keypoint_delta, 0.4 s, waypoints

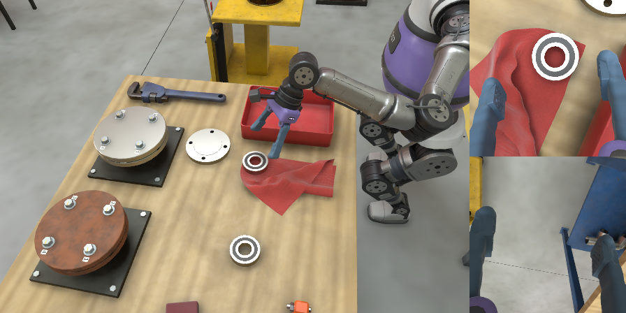R 260 608 1239, 0 100 0, -20 0 -98, 100. L 36 712 645, -43 88 -20, -37 4 93, 96. Camera 809, -5 77 64, 100 6 0

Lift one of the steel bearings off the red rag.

R500500500 L489503502485490496495498500
